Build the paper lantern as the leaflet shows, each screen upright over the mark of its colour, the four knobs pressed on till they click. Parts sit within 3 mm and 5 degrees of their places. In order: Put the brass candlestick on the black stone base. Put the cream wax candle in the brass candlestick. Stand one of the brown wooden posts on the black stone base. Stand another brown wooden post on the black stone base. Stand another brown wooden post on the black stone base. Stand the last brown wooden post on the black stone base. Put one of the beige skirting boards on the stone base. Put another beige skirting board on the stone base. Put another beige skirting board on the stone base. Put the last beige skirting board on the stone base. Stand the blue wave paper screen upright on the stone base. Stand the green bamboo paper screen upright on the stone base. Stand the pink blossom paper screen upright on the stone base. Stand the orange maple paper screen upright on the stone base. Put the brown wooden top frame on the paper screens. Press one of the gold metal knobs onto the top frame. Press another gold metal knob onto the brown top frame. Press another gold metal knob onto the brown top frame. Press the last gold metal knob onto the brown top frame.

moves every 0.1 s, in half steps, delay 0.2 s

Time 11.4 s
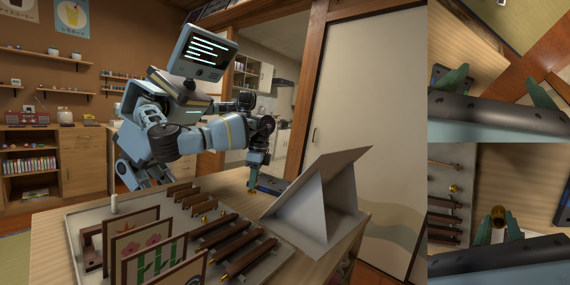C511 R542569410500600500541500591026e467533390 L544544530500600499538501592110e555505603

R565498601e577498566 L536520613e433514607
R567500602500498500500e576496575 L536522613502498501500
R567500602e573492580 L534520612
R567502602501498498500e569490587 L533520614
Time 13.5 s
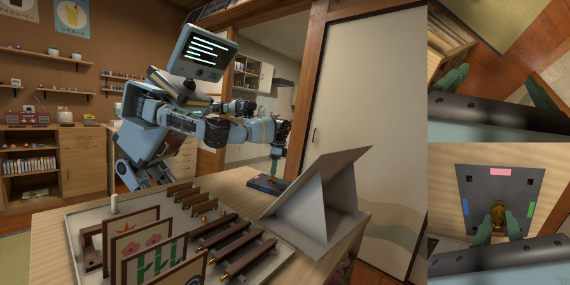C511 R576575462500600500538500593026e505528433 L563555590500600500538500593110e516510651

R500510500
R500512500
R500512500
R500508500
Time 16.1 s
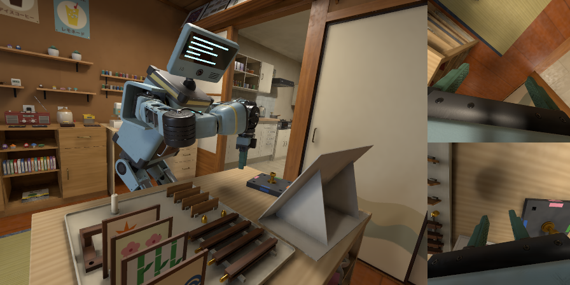C511 R532563438501600499536500593039e473522391 L563555590500600500538500593110e516510651

R393504444502498501500
R392504443
R392504443501498503500
R393504444
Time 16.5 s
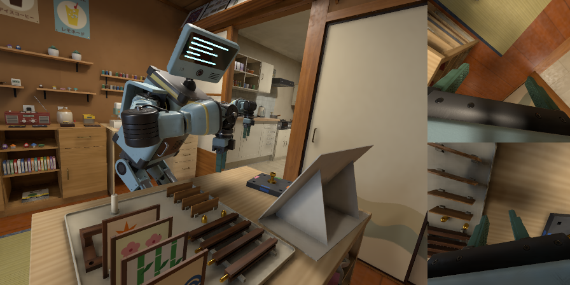C511 R509564426501600500536500593039e448521380 L563555590500600500538500593110e516510651

R395504445
R396504444
R396504444
R396502444500498500500
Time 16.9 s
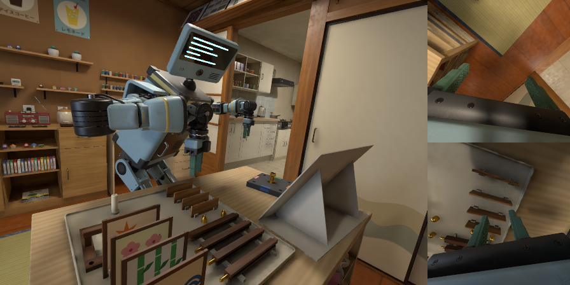C511 R486565414501600500535500594039e418516378 L563555590500600500538500593110e516510651

R396502444
R393502444e379452576
R396502444501498503500
R399504443
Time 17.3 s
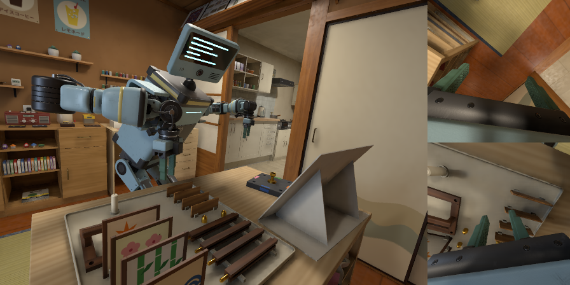C511 R460565400501600500534500594039e381502393 L563555590500600500538500593110e516510651

R398504445e421468583
R405504449500500500500e438482575
R431512463
R460522478
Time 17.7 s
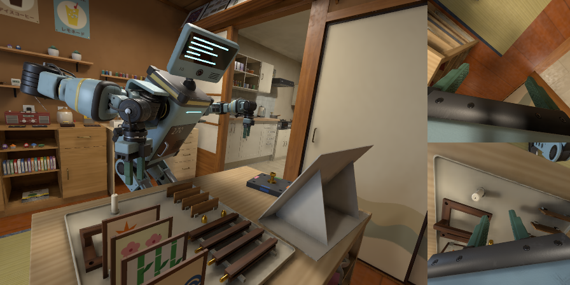C511 R440566389500600500533500594039e367496406 L563555590500600500538500593110e516510651

R483516490
hold
R500500500
hold
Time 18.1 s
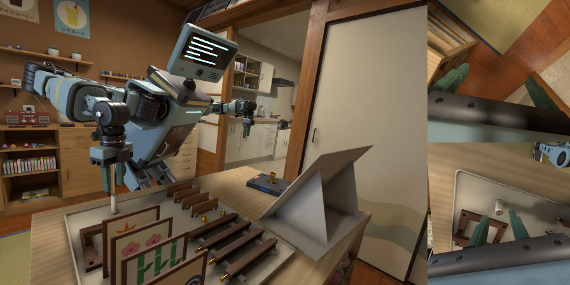C511 R430569384500600501533499595039e362495413 L563555590500600500538500593110e516510651

R502504501
R504516500
R504530500
R503542499
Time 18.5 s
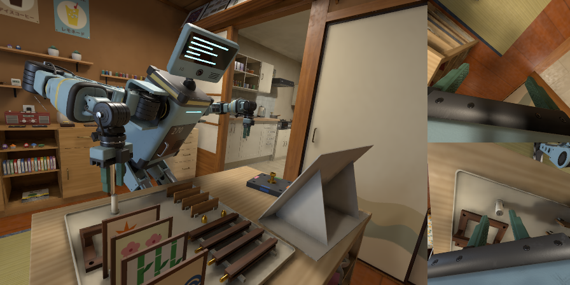C511 R430570384500600500533500594039e362495413 L563555590500600500538500593110e516510651

R502544501e508510486
R502540501e505512489
R500532500
R500518500
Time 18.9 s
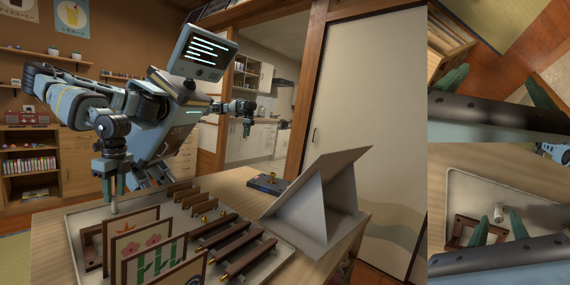C511 R430579384500600500533500594039e364496410 L563555590500600500538500593110e516510651

hold
hold
R500500500500500500461
hold
hold
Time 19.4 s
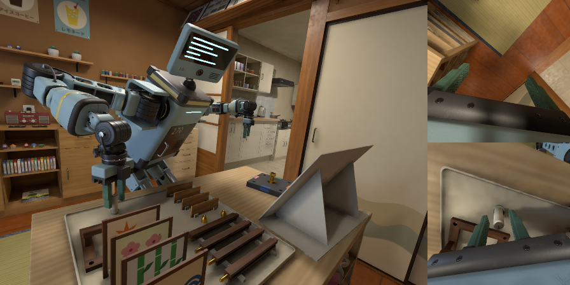C511 R430582384500600500533500594039e365497408 L563555590500600500538500593110e516510651

hold
hold
hold
R500474500
R503446502
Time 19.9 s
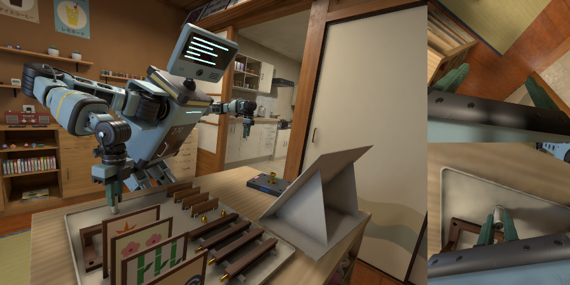C511 R430582384500600500533500594017e365497408 L563555590500600500538500593110e516510651

R522428514
R547426526e511504486
R575448539e535520454
R595476551
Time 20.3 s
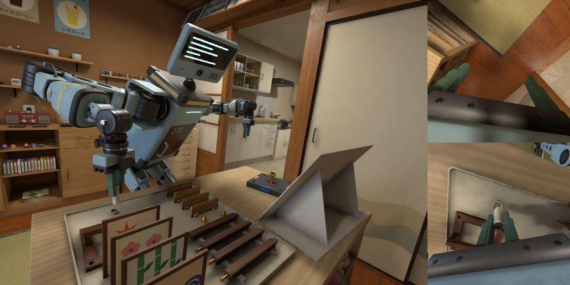C511 R432572385500600500533500594017e364495410 L563555590500600500538500593110e516510651

R604492556500502500500
R604496556
R604496556
R602496555
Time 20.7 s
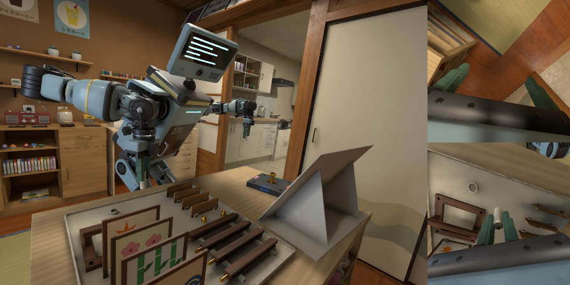C511 R451565395500600500533500594017e376500397 L563555590500600500538500593110e516510651

R602496555
R604496556500502500500
R607496556e645550469
R607496556e645540485
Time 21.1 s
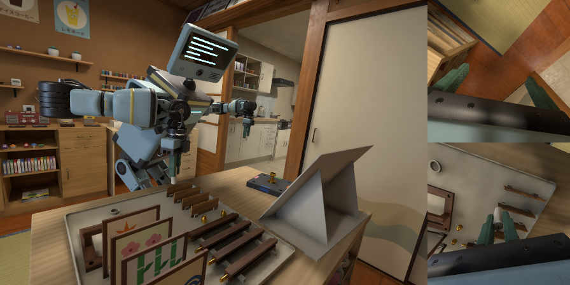C511 R474564407500600500534500594017e402510381 L563555590500600500538500593110e516510650

R604496556e643530500
R601496557500502500500
R602494555
R605496555
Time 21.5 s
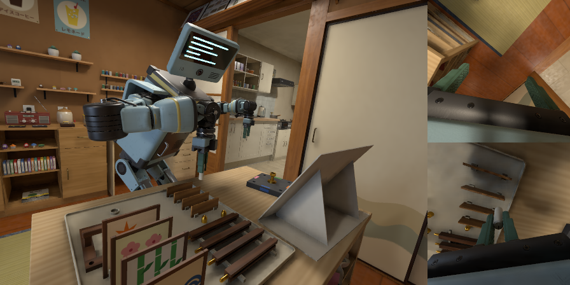C511 R497563419499600500535500594017e434520378 L563555590500600500538500593110e516510651

R607496556
R604496556499502497500
R604496556
R604496556e597494564
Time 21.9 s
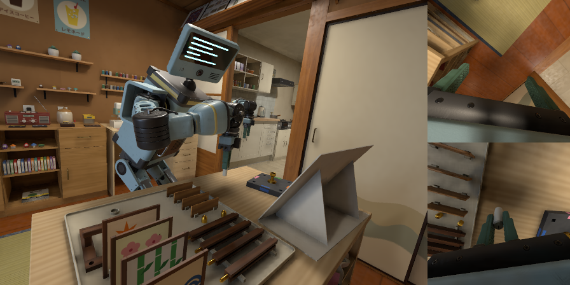C511 R520562431499600500536500593017e462523385 L563555590500600500538500593110e516510650

R605496555e591488570
R605496555501502498500e583484572
R605496555
R605494555
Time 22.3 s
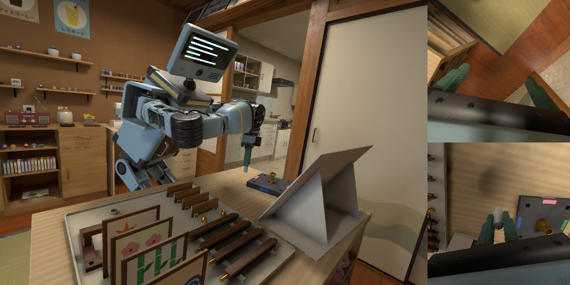C511 R543561444499600500537500593017e483522399 L563554590500600500538500593110e516510651

R603496554
R598498550
R573504538499502497500
R546510521
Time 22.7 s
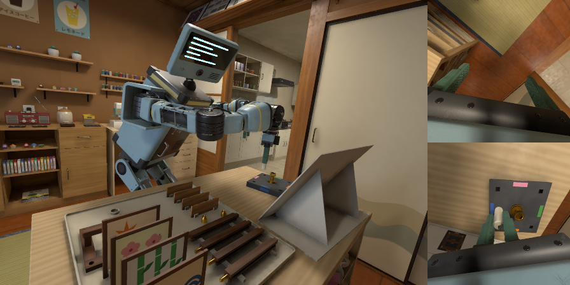C511 R565560456499600501538500593017e500519419 L563555590500600500538500593110e516510650

R520510505
hold
R501502498
hold
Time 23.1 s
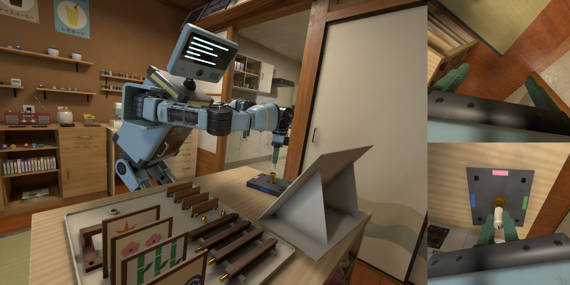C511 R576561462499600500539500592017e506517432 L563555590500600500538500593110e516510650

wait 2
R500502500
R500508500
R500512500
R500512500
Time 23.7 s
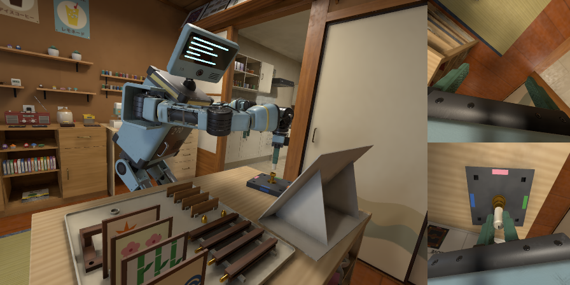C511 R576562461500600500539500592017e506517432 L563555590500600500538500593110e516510651

R500510500
R499510502
R499510502
R500512500
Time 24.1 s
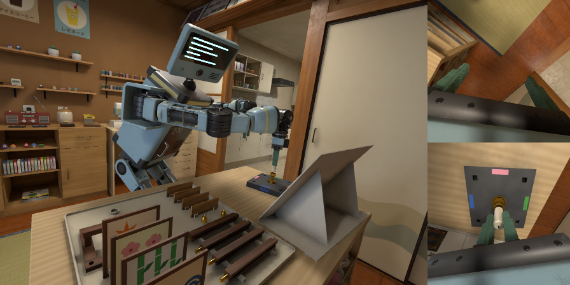C511 R576564461500600500539500592017e506519432 L563555590500600500538500593110e516510651

R500512500
R500512500
R500510500
R500512500
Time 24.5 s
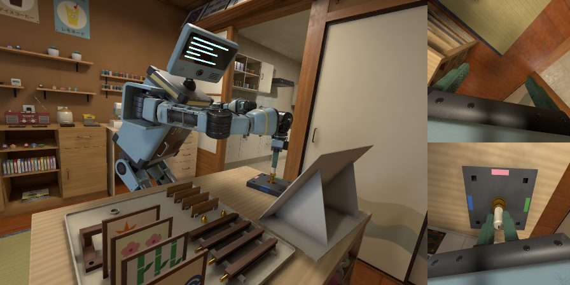C511 R576567462500600500539500592017e506520432 L563555590500600500538500593110e516510651

R500512500
R500510500
hold
hold
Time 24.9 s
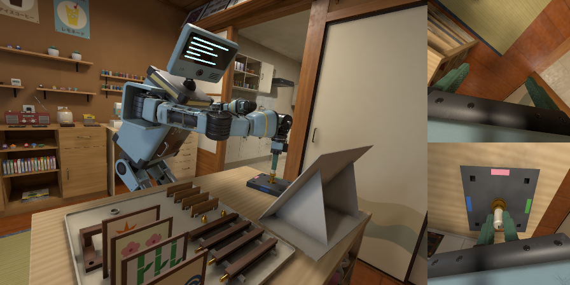C511 R576569462500600500539500592017e506521432 L563555590500600500538500593110e516510651

R500500500
hold
hold
hold
R500500500500500500515
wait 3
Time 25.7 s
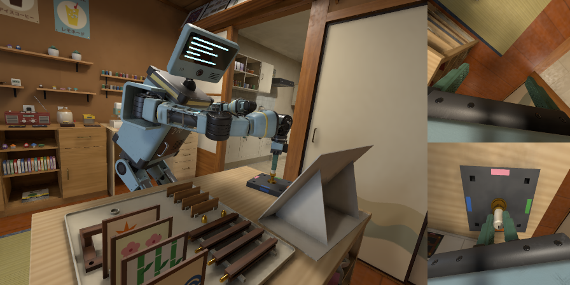C511 R576569462500600500539500592017e506521432 L563555590500600500538500593110e516510651

hold
hold
R500478500
R499452497
R493424489500504500500
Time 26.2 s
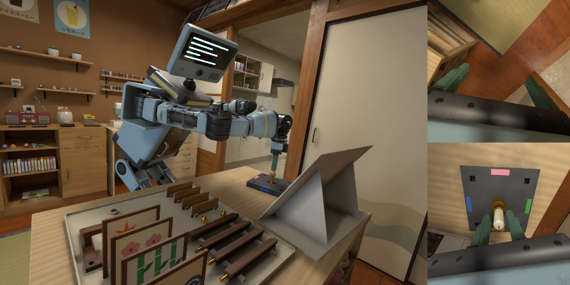C511 R576569462500600500539500592032e506521432 L563555590500600500538500593110e516510651

R481416474499514502503
R460442447500530500500
R440482421500544500500e455504409
R432512407499550502500e437498396
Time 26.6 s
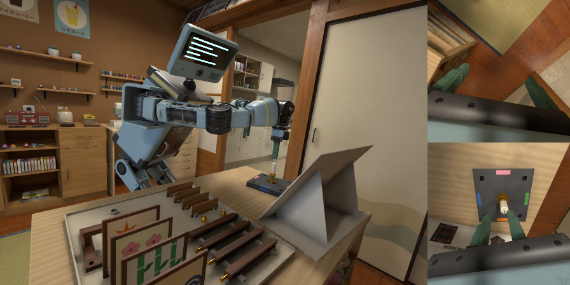C511 R573553458500600500545500589035e505515429 L563555590500600500538500593110e516510651

R431522406501550503500e431502402
R431524409502550501500
R433524410500552500500
R436524405499552502500
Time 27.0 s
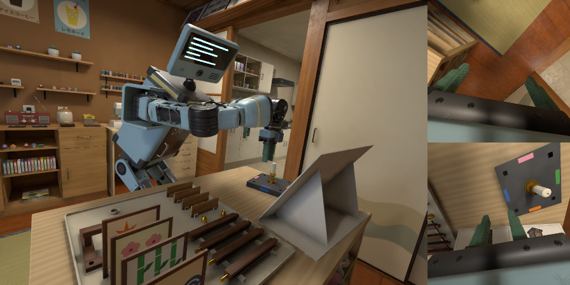C511 R559555438500600500574500567035e493515408 L563555590500600500538500593110e516511650

R441524401501552503500
R448524400502552501500e425508450
R452524398500552500500
R458524397499552502500
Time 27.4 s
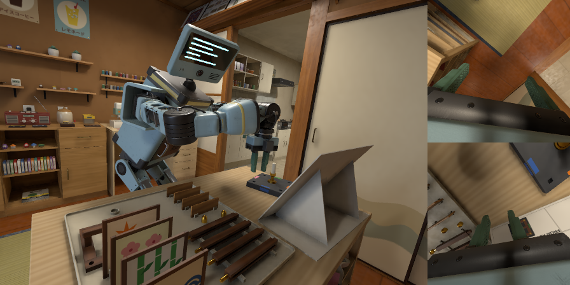C511 R545560417500600500594500533035e477520393 L563555590500600500538500593110e516511651

R464524394499552502500
R471522391500552500500
R476522389500552500500e461498483
R482524388498550499500
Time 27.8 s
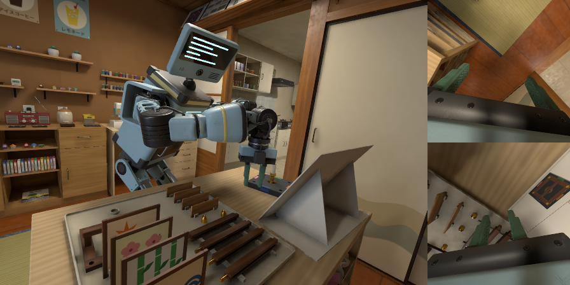C511 R536565394500600500600500494035e463522385 L563555590500600500538500593110e516510651

R487522387498550499500
R487522387500550500500
R489522388500552500500
R492522390497550501500
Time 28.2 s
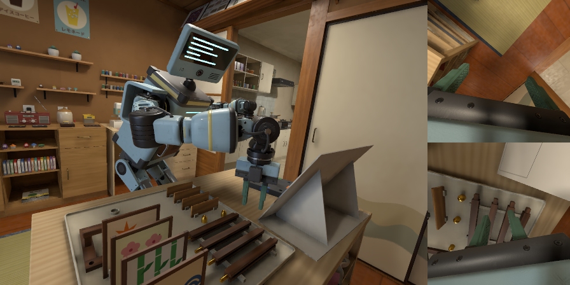C511 R532570370500600501590500456035e457522383 L563555590500600500538500593110e516511651

R493522397497546501500
R495524427498532499500
R498528461498516499500
R500520484497506501500
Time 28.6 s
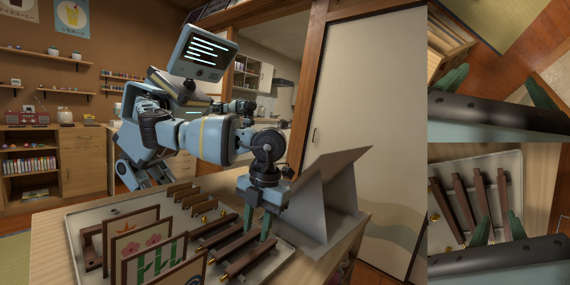C511 R529575347500600501569501427035e462522385 L563555590500600500538500593110e516511651

hold
hold
hold
R502522504500502500500
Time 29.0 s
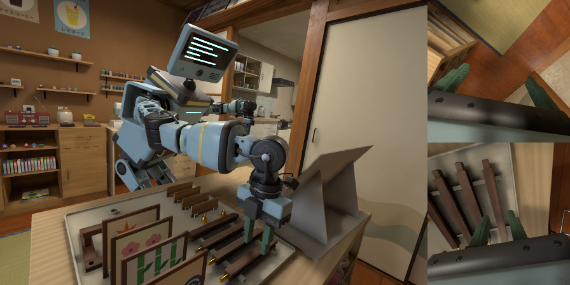C511 R529578344500600500565500424035e465523387 L563555590500600500538500593110e516511651

R505544508
R503552507500502500500
R501546503
R500528500
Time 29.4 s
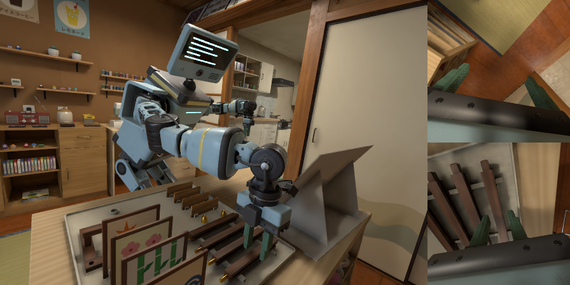C511 R530584345500600500565500424035e466525387 L563555590500600500538500593110e516511651

hold
R500500500
R500500500500500500465
hold
hold
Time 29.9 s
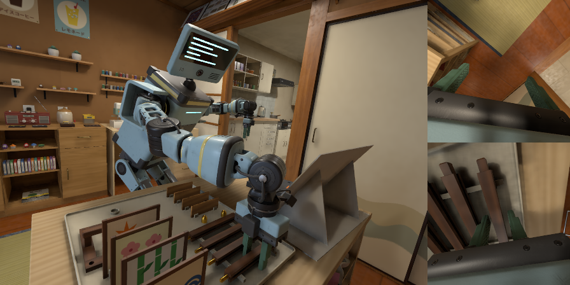C511 R530589345500600500564500423035e466528388 L563555590500600500538500593110e516511651

hold
hold
hold
R500474500 L496494476495516501460
R499446502500498500500 L491486450486536503460
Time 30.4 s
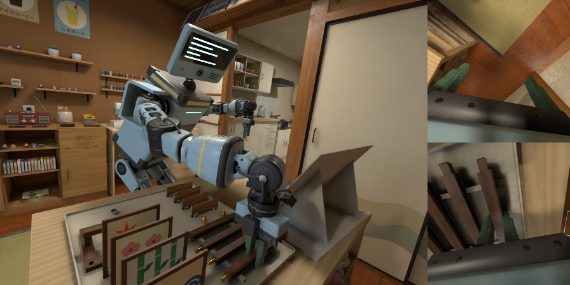C511 R530589345500600500564500423017e466528388 L563555590500600500538500593110e516511651

R499416509501490498500 L484476422479556504460
R499402521503478499500e479458485 L479470403475570503460
R498406541504456498500e471464482 L479468393471578498467
R497426562508434495500e464474483 L480468391467578496500
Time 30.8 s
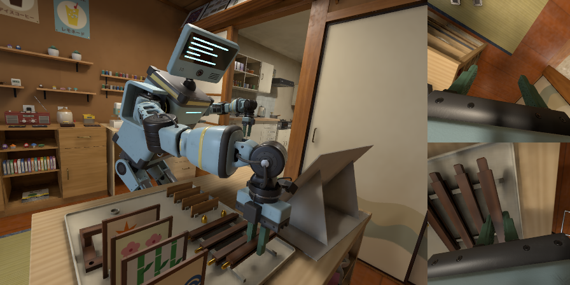C511 R530579346500600500567500425017e464524386 L561552580497600491559509580073e520511648

R496450572509420494500 L478466390465576493500
R495466577509416494500 L478466390462576489500
R497474578510416492500 L479468393463574484500
R498476576508418491500 L479466393462572482500e543502456
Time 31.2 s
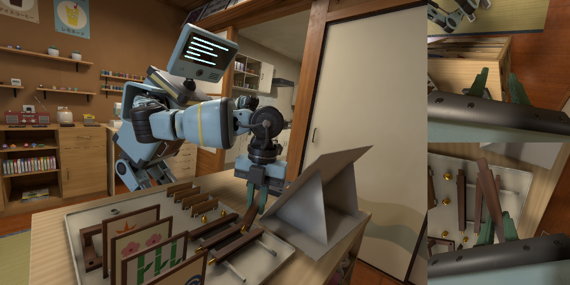C511 R529561360503600505595498469017e455518382 L556543554488595470595519523040e533511638

R498476576507418488500 L479464393460570478500e542500451
R496474575506418487500 L479464393458568472500
R495472577507418485500 L479466393456566468500
R497474578507418485500 L479466393454564467500
